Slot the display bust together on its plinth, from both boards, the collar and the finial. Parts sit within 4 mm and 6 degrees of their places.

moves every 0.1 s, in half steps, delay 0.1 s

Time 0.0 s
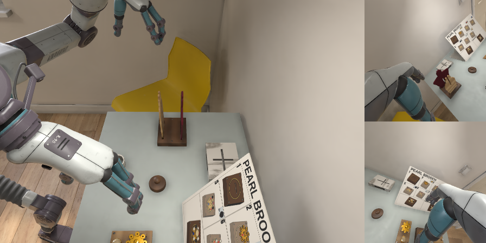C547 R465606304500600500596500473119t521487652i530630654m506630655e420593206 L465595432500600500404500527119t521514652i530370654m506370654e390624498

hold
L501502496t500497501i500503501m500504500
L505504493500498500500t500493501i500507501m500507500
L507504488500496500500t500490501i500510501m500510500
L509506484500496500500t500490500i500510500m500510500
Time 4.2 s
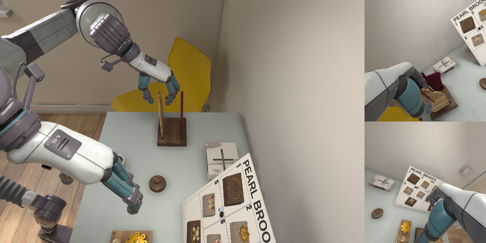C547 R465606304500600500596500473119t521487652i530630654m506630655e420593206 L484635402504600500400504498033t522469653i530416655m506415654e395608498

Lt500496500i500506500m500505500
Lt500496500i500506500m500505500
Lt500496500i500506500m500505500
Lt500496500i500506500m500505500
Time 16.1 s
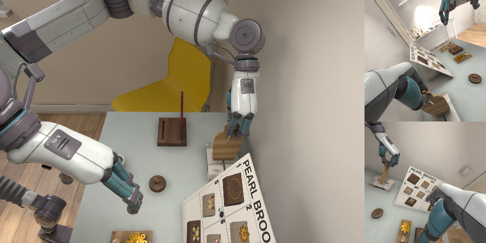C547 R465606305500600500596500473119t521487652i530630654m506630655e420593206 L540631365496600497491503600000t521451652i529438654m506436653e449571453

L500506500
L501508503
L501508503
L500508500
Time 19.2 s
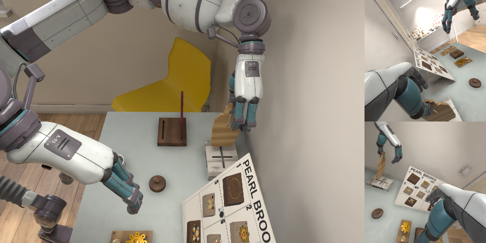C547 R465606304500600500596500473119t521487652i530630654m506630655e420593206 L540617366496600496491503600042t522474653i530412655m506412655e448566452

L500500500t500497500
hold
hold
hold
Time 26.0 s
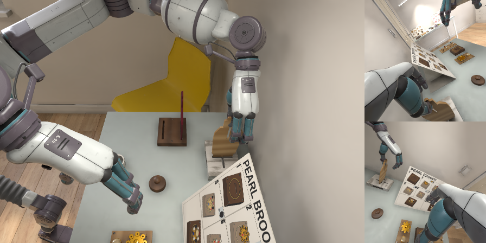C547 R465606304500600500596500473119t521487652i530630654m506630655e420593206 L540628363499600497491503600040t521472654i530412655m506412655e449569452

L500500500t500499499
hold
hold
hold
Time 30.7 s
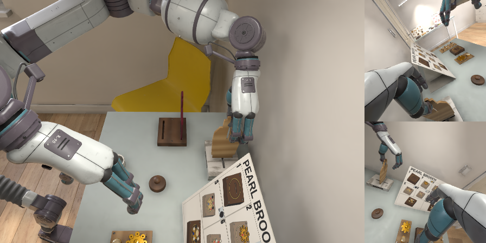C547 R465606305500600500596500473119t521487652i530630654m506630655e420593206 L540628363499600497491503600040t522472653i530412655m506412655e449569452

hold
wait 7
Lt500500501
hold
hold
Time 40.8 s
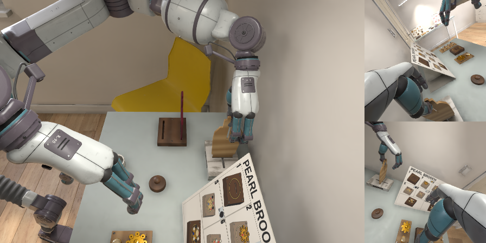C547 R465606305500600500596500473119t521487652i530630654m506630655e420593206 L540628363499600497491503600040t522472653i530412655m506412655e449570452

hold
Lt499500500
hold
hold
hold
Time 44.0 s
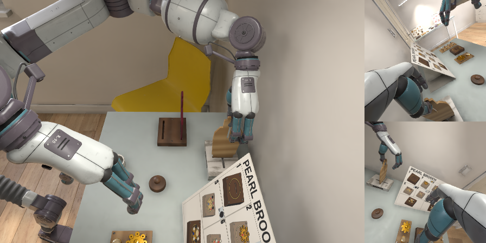C547 R465606305500600500596500473119t521487652i530630654m506630655e420593206 L540628363499600497491503600039t521472653i530412655m506412655e449570452

hold
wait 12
Lt500499500
hold
hold
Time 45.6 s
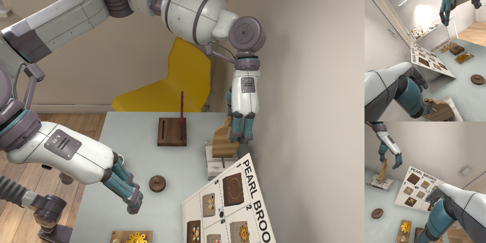C547 R465606305500600500596500473119t521487652i530630654m506630655e420593206 L540628363499600497491503600040t521472653i530412655m506412655e449570452

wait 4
Lt500501500
hold
hold
hold
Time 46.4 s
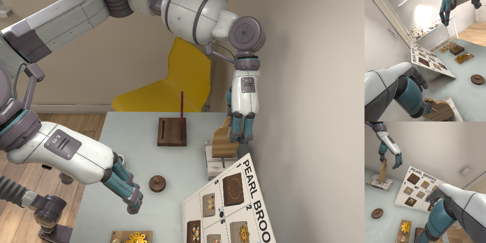C547 R465606305500600500596500473119t521487652i530630654m506630655e420593206 L540628363499600497491503600040t521472653i530412655m506412655e449570452

hold
hold
Lt500500499
hold
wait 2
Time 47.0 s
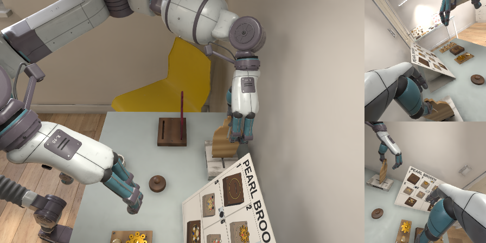C547 R465606305500600500596500473119t521487652i530630654m506630655e420593206 L540628363499600497491503600040t521472653i530412655m506412655e449570452

hold
Lt500499501
hold
hold
hold
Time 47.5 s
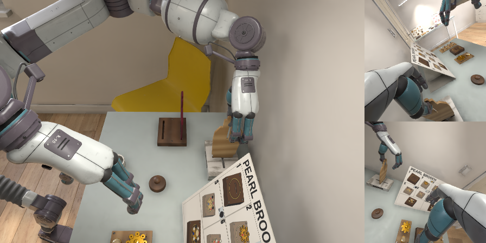C547 R465606305500600500596500473119t521487652i530630654m506630655e420593206 L540628363499600497491503600040t521472653i530412655m506412655e449570452

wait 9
Lt500501500
hold
hold
hold
hold
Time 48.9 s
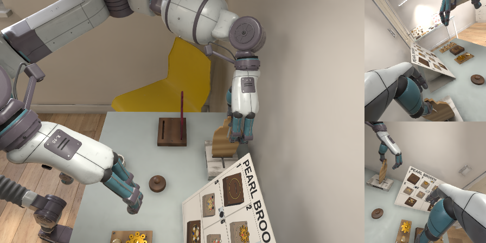C547 R465606305500600500596500473119t521487652i530630654m506630655e420593206 L540628363499600497491503600041t521473653i530412655m506412655e449570452

hold
hold
Lt501499499
hold
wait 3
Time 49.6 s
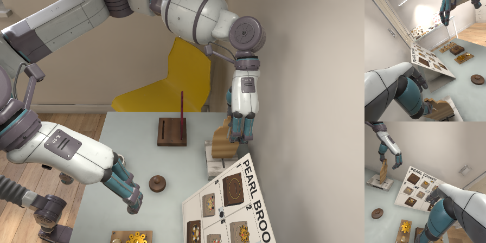C547 R465606305500600500596500473119t521487652i530630654m506630655e420593206 L540628363499600497491503600040t522472653i530412655m506412655e449570452

Lt499500501
hold
hold
hold
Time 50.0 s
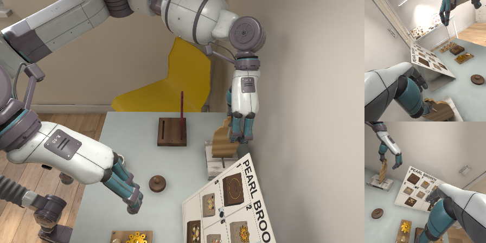C547 R465606305500600500596500473119t521487652i530630654m506630655e420593206 L540628363499600497491503600040t521472653i530412655m506412655e449570452

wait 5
Lt500501500
hold
hold
Lt500500499
hold
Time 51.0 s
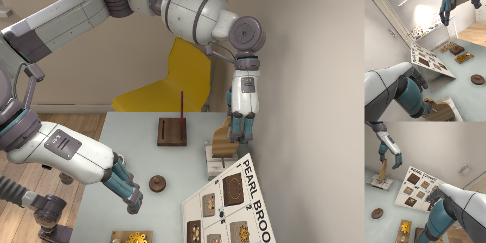C547 R465606305500600500596500473119t521487652i530630654m506630655e420593206 L540628363499600497491503600041t521473654i530412655m506412655e449570452

hold
hold
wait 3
Lt500499501
hold
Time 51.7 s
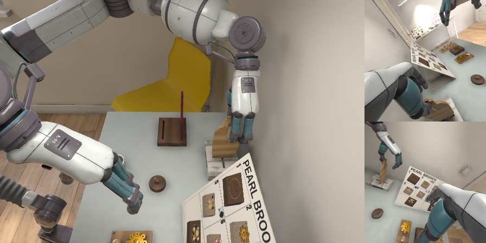C547 R465606305500600500596500473119t521487652i530630654m506630655e420593206 L540628363499600497491503600040t521473653i530412655m506412655e449570452

hold
hold
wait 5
Lt500500499
hold
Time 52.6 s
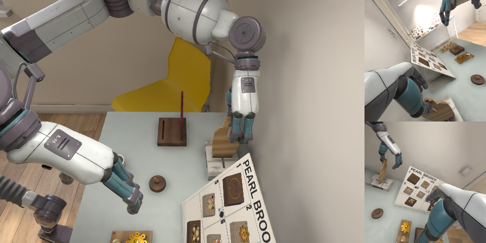C547 R465606305500600500596500473119t521487652i530630654m506630655e420593206 L540628363499600497491503600040t521472654i530412655m506412655e449570452

hold
hold
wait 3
Lt500500501
hold
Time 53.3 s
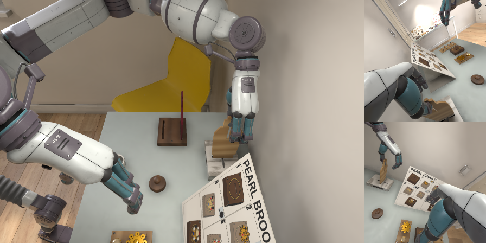C547 R465606305500600500596500473119t521487652i530630654m506630655e420593206 L540628363499600497491503600040t521472653i530412655m506412655e449570452

hold
hold
hold
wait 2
Lt500500499
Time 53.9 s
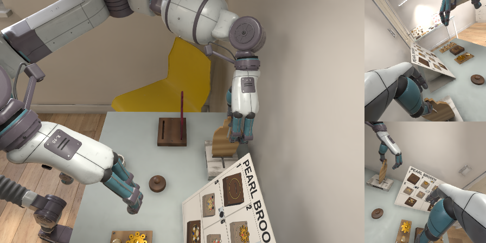C547 R465606305500600500596500473119t521487652i530630654m506630655e420593206 L540628363499600497491503600040t521472654i530412655m506412655e449570452

hold
hold
hold
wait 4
Lt500500501
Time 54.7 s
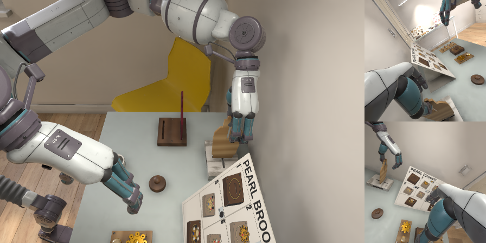C547 R465606305500600500596500473119t521487652i530630654m506630655e420593206 L540628363499600497491503600040t521472653i530412655m506412655e449570452

hold
hold
hold
hold
hold
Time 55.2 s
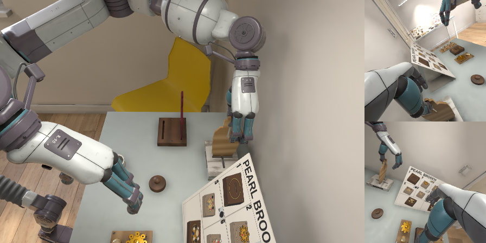C547 R465606305500600500596500473119t521487652i530630654m506630655e420593206 L540628363499600497491503600040t521472654i530412655m506412655e449570452

Lt501500499
hold
hold
hold
hold
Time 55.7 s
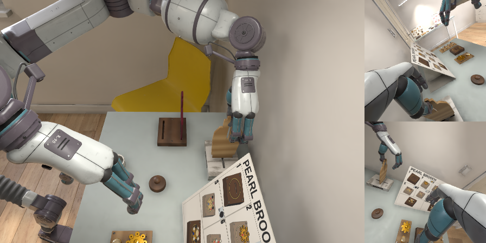C547 R465606305500600500596500473119t521487652i530630654m506630655e420593206 L540628363499600497491503600040t522472653i530412655m506412655e449570452

Lt499500500
hold
Lt499499500
hold
hold
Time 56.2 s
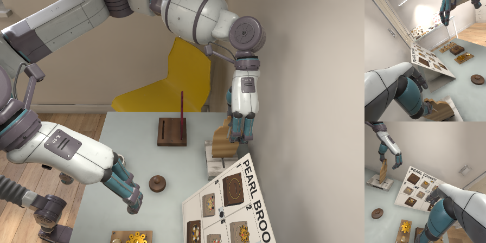C547 R465606305500600500596500473119t521487652i530630654m506630655e420593206 L540628363499600497491503600040t521472653i530412655m506412655e449570452

Lt500500501
hold
hold
hold
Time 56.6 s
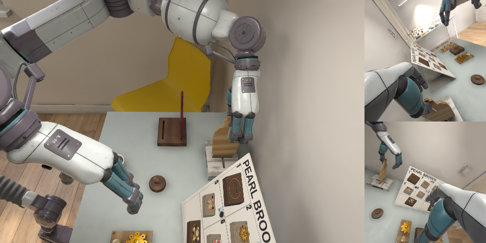C547 R465606305500600500596500473119t521487652i530630654m506630655e420593206 L540628363499600497491503600040t521472654i530412655m506412655e449570452

hold
hold
Lt500500499
hold
hold
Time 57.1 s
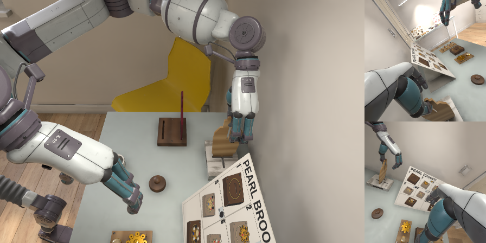C547 R465606305500600500596500473119t521487652i530630654m506630655e420593206 L540628363499600497491503600040t521472653i530412655m506412655e449570452

hold
hold
Lt501500500
hold
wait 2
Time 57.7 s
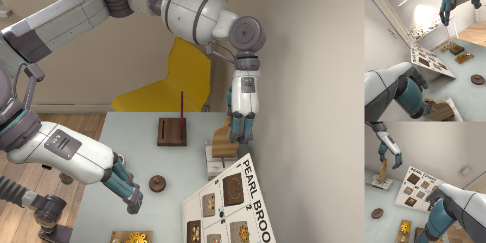C547 R465606305500600500596500473119t521487652i530630654m506630655e420593206 L540628363499600497491503600040t522472653i530412655m506412655e449570452

hold
hold
Lt500499500
hold
Lt499499500
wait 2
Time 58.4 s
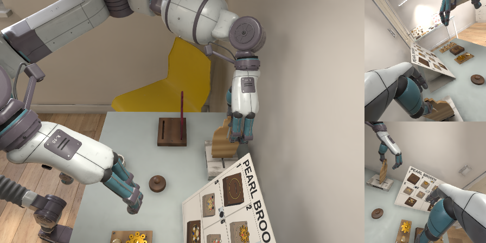C547 R465606305500600500596500473119t521487652i530630654m506630655e420593206 L540628363499600497491503600040t522472653i530412655m506412655e449570452

Lt500500501
hold
hold
hold
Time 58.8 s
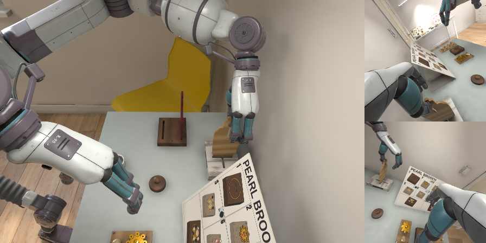C547 R465606305500600500596500473119t521487652i530630654m506630655e420593206 L540628363499600497491503600040t521472654i530412655m506412655e449570452

hold
Lt500501499
hold
Lt500494499i500503500m500503500
L500496504t500495500i500505500m500505500
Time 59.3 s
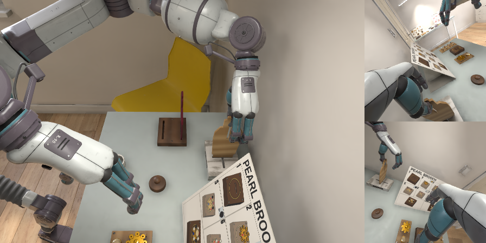C547 R465606305500600500596500473119t521487652i530630654m506630655e420593206 L540628363499600497491503600039t521471653i530413655m506412655e449570452

L500496506m500505500
L499496508t500497500i500505500m500505500
L498498510t500496500i500505500m500505500
L499498513t500496500i500505500m500505500
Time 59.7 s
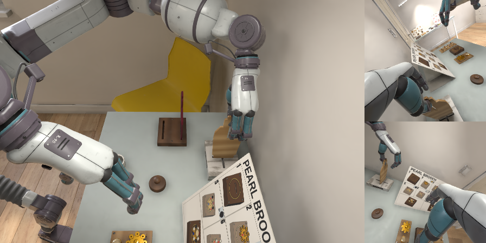C547 R465606305500600500596500473119t521487652i530630654m506630655e420593206 L540627364499600497491503600028t521467653i530418655m506418655e449570453

L499498513t500496500i500505500m500505500
L499498513t500496500i500505500m500505500
L500500511t500495500i500505500m500505500
L499500508t500495500i500505500m500505500
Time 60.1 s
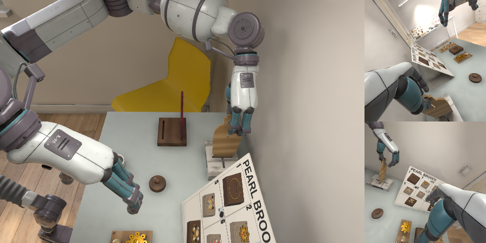C547 R465606305500600500596500473119t521487652i530630654m506630655e420593206 L540627367499600497491503600015t522461653i530425655m506426655e448570455

L500500506t500495500i500505500m500505500
Lt500495500i500505500m500505500
Lt500495500i500506500m500506500
Lt500495500i500506500m500505500
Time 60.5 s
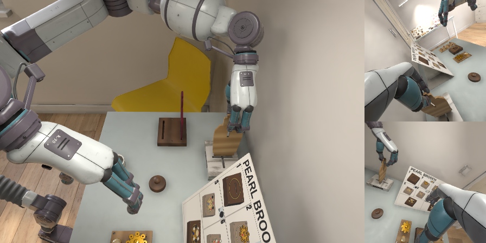C547 R465606305500600500596500473119t521487652i530630654m506630655e420593206 L540627368499600497491503600003t522455654i530432655m506432655e447570455

Lt500495500
Lt499495500
Lt500496499i500503499m500502499
Lt500494498i500504498m500502499
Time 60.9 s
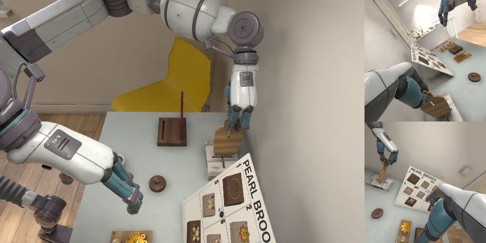C547 R465606304500600500596500473119t521487652i530630654m506630655e420593206 L540627368499600497491503600000t521451654i530435655m506435655e448570455

Lt501488496i499510497m500506498
hold
hold
hold
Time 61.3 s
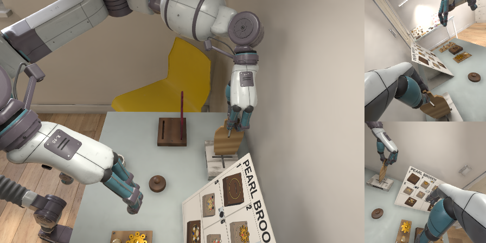C547 R465606305500600500596500473119t521487652i530630654m506630655e420593206 L540627368499600497491503600000t521451654i529437655m506437655e448570455

Li500508497
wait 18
L500500500497502501500
L500500500497502503500
L499502502497500503500
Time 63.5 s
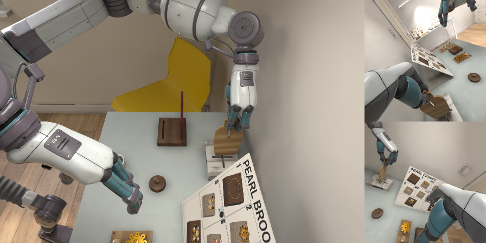C547 R465606304500600500596500473119t521487652i530630654m506630655e420593206 L540627368498600496492504600000t521451654i530438655m506437655e448570455

L499502502497500503500
L499502502497500503500
L500500500497500503500
L500500500497500503500
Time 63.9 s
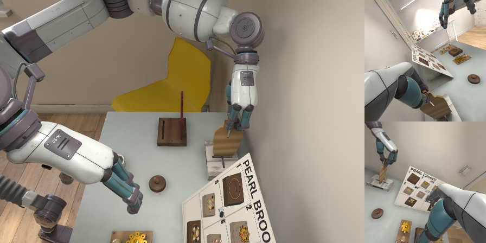C547 R465606305500600500596500473119t521487652i530630654m506630655e420593206 L540627368496600493492507599000t521451654i530438655m506437655e448572455

hold
L499502502497500501500
hold
L499500502499500502500
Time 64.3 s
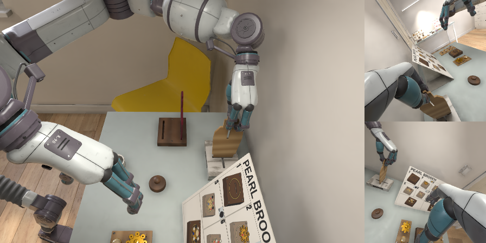C547 R465606304500600500596500473119t521487652i530630654m506630655e420593206 L539628368495599491492508599000t521451654i530438655m506437655e448572455

L500498500
hold
hold
L500500500
L500502500
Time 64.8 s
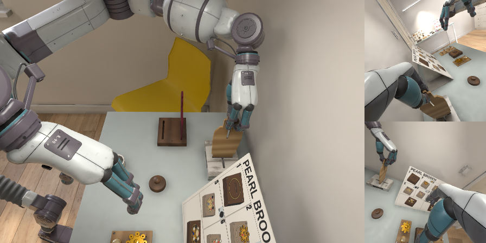C547 R465606304500600500596500473119t521487652i530630654m506630655e420593206 L539627368494599491492508599000t521451654i530438655m506437655e448573455

L500504500
L500506500
L500506500
L500506500
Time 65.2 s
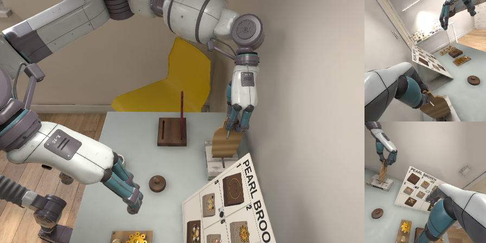C547 R465606304500600500596500473119t521487652i530630654m506630655e420593206 L539628368494599491492508599000t521451654i530438655m506437655e448573455

L500506500
L500506500
L500506500
L500508500
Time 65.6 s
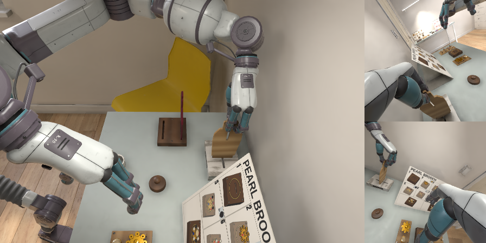C547 R465606305500600500596500473119t521487652i530630654m506630655e420593206 L539630368494599491492508599000t521451654i530438655m506437655e448573455

L500510500
L500508500
L500506500
L500506500
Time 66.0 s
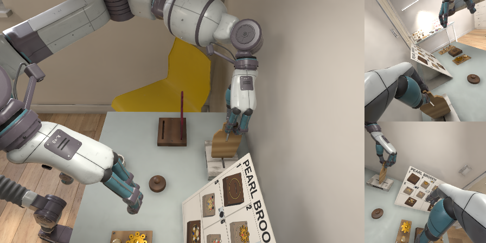C547 R465606305500600500596500473119t521487652i530630654m506630655e420593206 L540632368494599491492508599000t521451654i530438655m506437655e449574455

L500506500
L500506500
L500504500
hold
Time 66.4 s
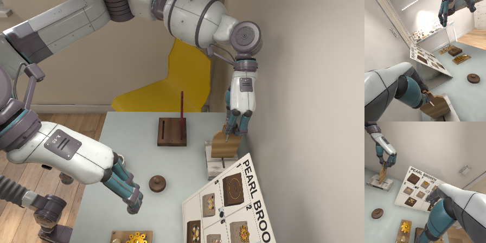C547 R465606305500600500596500473119t521487652i530630654m506630655e420593206 L539633368494599491492508599000t521451654i530438655m506437655e449575455

hold
Lt501500500i499497501m500497500
Lt500501500
Lt500499500i499497501m501497500
Lt500499500i500497501m501497500
Lm500497500
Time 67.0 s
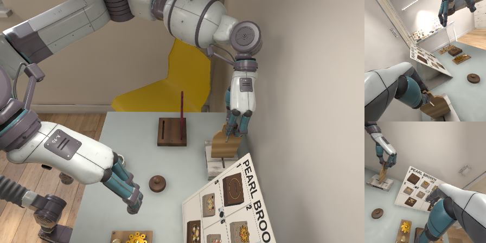C547 R465606305500600500596500473119t521487652i530630654m506630655e420593206 L539633368494599491492508599000t521451654i529434656m507433655e449575455

Li500497501m500497500
Li500497501m500497500
Lt500501500i500497501m500497500
Li500497501m500497500
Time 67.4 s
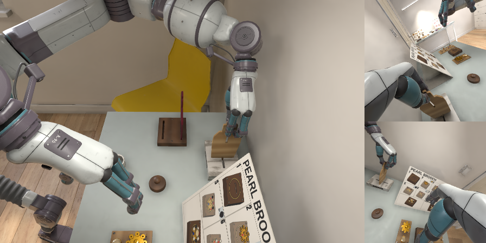C547 R465606305500600500596500473119t521487652i530630654m506630655e420593206 L539633368494599491492508599000t521451654i529431657m506430655e449575455

Lm499497500
Li500497501m499497500
Lm500497500
Lm500497500
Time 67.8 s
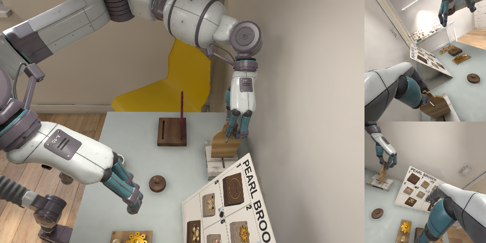C547 R465606305500600500596500473119t521487652i530630654m506630655e420593206 L539633368494599491492508599005t521452654i529427657m506426655e449575455

L499502502i500497500m500496500
L500504506m500496500
L501504509i500497500m500496501
L500504511i500497500m500495501
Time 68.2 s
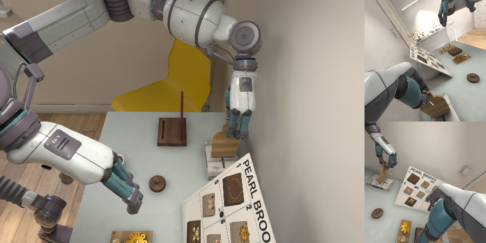C547 R465606304500600500596500473119t521487652i530630654m506630655e420593206 L539633369494599491492508599008t521451653i529424657m506421655e448575456

L500506511500498500500i500497500m500495501
L500506511500496500500i500497500m500496500
L501506509500492500500i500497500m500495500
L500506506500488500500i500497500m500495501
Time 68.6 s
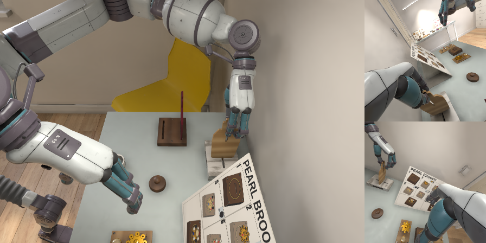C547 R465606304500600500596500473119t521487652i530630654m506630655e420593206 L540633371495599491489508599012t521450653i529421657m506415655e447575457

L500506504500484500500t500501500i500497500m499495501
L501506503498482499500i500497500m499495501
L501504503498480499500i500497500m500495500
L501504503500480500500i500497500m500495500
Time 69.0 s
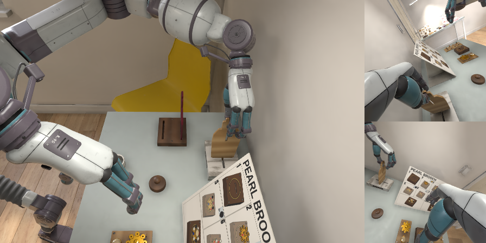C547 R465606304500600500596500473119t521487652i530630654m506630655e420593206 L540633372496599490476509597016t521449653i529417657m505409657e444574461

L501504503500480500500i500497500m500495500
L502504501500480500500t499501501i500497500m500496501
L501502503500480500500i500497500m500496500
L501498503498482499500i500497500m500497499
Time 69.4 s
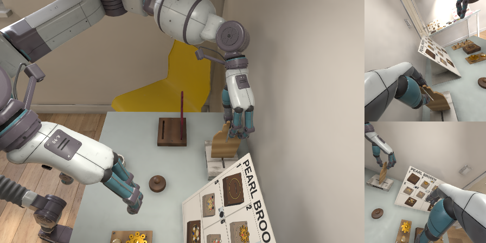C547 R465606305500600500596500473119t521487652i530630654m506630655e420593206 L540634372496599490463508592022t521450654i529413657m505403657e441573463

L499498502499484497500i500497500m501497499
L499500502501486498500i500497500m501497499
L500498500500488500500i500497500m500497499
L500500500500490500500i500497500m500497499
